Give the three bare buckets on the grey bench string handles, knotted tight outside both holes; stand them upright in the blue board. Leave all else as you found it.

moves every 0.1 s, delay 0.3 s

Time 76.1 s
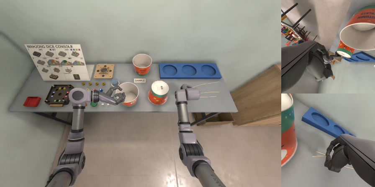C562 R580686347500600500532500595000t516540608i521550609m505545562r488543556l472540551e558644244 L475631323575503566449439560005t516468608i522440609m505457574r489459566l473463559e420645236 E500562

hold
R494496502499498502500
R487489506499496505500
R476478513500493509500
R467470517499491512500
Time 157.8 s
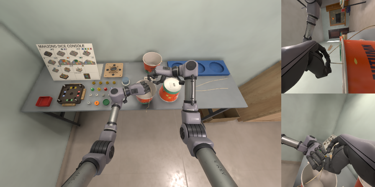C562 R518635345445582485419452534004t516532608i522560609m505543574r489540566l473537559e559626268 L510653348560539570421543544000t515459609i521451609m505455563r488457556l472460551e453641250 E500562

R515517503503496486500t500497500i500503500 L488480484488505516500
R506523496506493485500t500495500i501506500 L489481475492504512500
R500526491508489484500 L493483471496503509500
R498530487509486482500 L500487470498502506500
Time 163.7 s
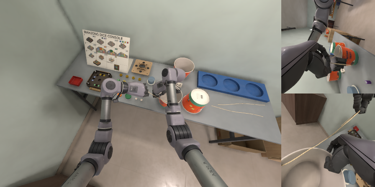C563 R535674337513599502402513486000t515536609i521550609m505544575r489540566l473537559e545631265 L510643330548571552414525545000t515459609i521451609m505455563r488457556l472460551e455644249 E500562

Rm500500497l500500498
Rm500500497r500500497l500500498
Rm500500497r500501497l500500498
Rm500500497l500501498
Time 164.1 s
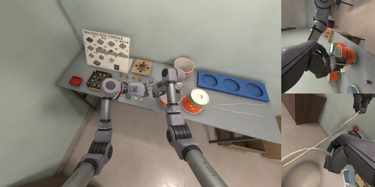C563 R535674337513599502402513486000t516535608i521548609m505545571r489540562l473537556e545631265 L510643330548571552414525545000t515459609i521451609m505455563r488457556l472460551e455644249 E500562

R500500502500503500500 L500500501
R499500506500508500500m500500498r500501499l500501499 L500500503
R499500512500516500500 L500501506
R499500519500526500500 L500501509
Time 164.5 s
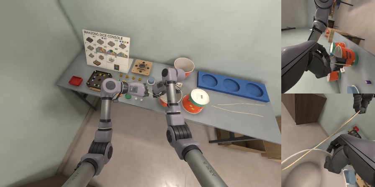C563 R535674337513599502402513486000t515536608i521548609m505545567r488541558l473538554e545631265 L510643330548571552414525545000t515459609i521451609m505455563r488457556l472460551e455644249 E500562

R501500523500533500500m500499499l500501499 L501501511
R503500525501536500500t501504499m500499500r500500501l500501500 L501501512
R506500524501537500500 L500501512
R508500523500538500500i500497498 L500501513
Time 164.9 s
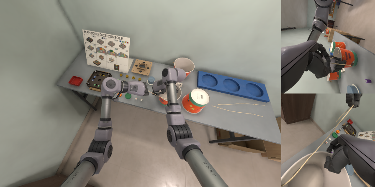C563 R535674343513599498402513515000t515537608i521548608m505545565r488542558l473539553e546630265 L510643333548571551414525545000t515459609i521451609m505455563r488457556l472460551e455642252 E500562

R511500521500538500500t501505498r500500499 L501501513
R514500519501538499500i500496498l500500499 L501501513
R517500515501538499500m500500499 L500501513
R518500512501539500500 L500502513
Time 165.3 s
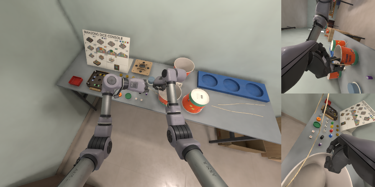C563 R538674353509599491424513563000t515537608i521548609m505544565r488542558l472539553e546631265 L510644339548571551414525545000t515459609i521451609m505455563r488457556l472460551e454640256 E500562

R519500509500538500500 L501501513500499500500
R520500506500538499500 L501501513
R520500503500538499500 L500501513
R520500499501538499500 L500502513
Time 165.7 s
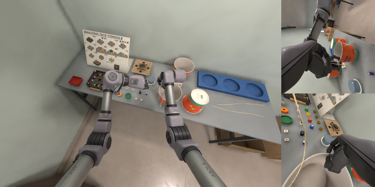C563 R544674358504599488463513592000t515537608i521548609m505544564r488542557l472539552e545632264 L510644344548571551414525545000t515459609i521451609m505455563r488457556l472460551e454637260 E500562

R520501495500538500500 L501501513
R519501492500538500500 L501501512
R518500489500538499500 L500501513
R515500485500538499500 L500502513
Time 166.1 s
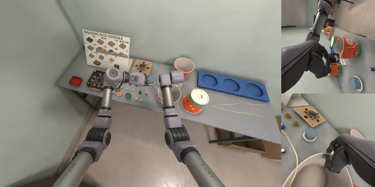C563 R553674359497599488524512596000t515537608i521548609m505544564r488542557l472539552e543633262 L511645350547571552414525544000t515459609i521451609m505455563r488457556l472460551e454633265 E500562

R512500483500538500500 L500502513
R510500481499537500500 L501501513
R508500479499538500500 L500501512
R504500478499538500500 L500501509
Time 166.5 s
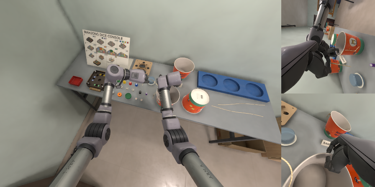C563 R560674355491599491567512574000t515537608i521548609m505544564r488542557l472539552e541634260 L511646355547571552414525544000t515459609i521451609m505455563r488457556l472460551e454629268 E500562

R501501476499538500500 L500501506
R498500477499535500500
R497500481499528500500 L500499501
R498500487499519500500
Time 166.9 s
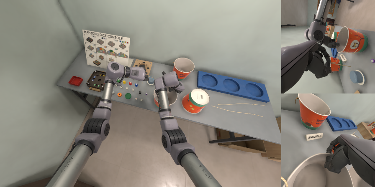C563 R563674346488599498597512521000t515537608i521548609m505544564r488542557l472539552e539633260 L511646360547571552414525544000t515459609i521451609m505455563r488457556l472460551e453624273 E500562

R499500493499511500500t501503499
Rt501502499i500497498m500500502r500500501l500500501
Rr500500502
Rm500500503l500499502
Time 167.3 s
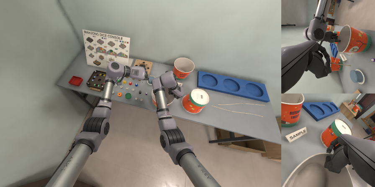C563 R562674339488599503598512485000t515537608i521548609m505544564r488542557l472539552e538633261 L511646360547571552414525544000t515459609i521451609m505455563r488457556l472460551e454624273 E500562

Rr500499502
hold
hold
Rt501503499
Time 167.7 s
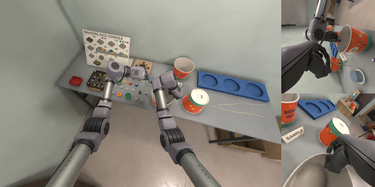C563 R562674339488599502598512483000t515536608i521548609m505544566r488542559l472539553e538633261 L511646360547571552414525544000t515459609i521451609m505455563r488457556l472460551e454624273 E500562

hold
hold
R500501499500503500500
R500501498500507500500
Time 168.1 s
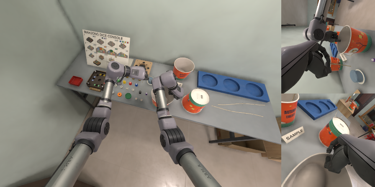C563 R562674339488599502598512483000t515536609i521548609m505544567r488541560l473538554e538632261 L511646360547571552414525544000t515459609i521451609m505455563r488457556l472460551e453624273 E500562

R500501497500512501500
R499501496500516501500
R499501496500518500500
R499501496500518500500t501505498i500497498m500499500r500501499
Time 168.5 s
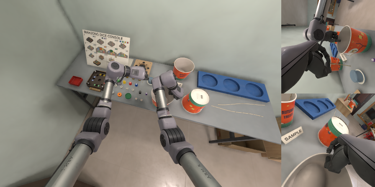C563 R562674338488599503597512479000t515536609i521547609m505544567r488541560l473538554e538632261 L511646360547571552414525544000t515459609i521451609m505455563r488457556l472460551e453624273 E500562

R499501496500514500500m500500499l500501499
R499501497500509500500i500497497r500501498
R499500499500505500500m500500499l500501498
Rm500500499
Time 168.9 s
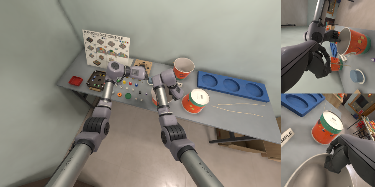C563 R562674337489599506587513453000t515536609i521547609m505544566r488541560l473539554e539629265 L511646360547571552414525544000t515459609i521451609m505455563r488457556l472460551e454624273 E500562

Rt501503498i500497498
Rm500500501r500500501l500500501
Ri500498499m500500502l500499502
Rr500499502
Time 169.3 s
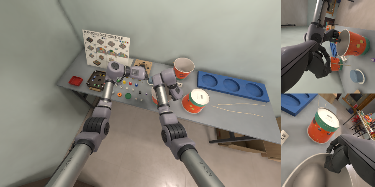C563 R562674336489599507584513447000t515537609i521548609m505544565r488542558l472540552e539628266 L511646360547571552414525544000t515459609i521451609m505455563r488457556l472460551e453624273 E500562

Rm500500502
Rt500503499
hold
hold
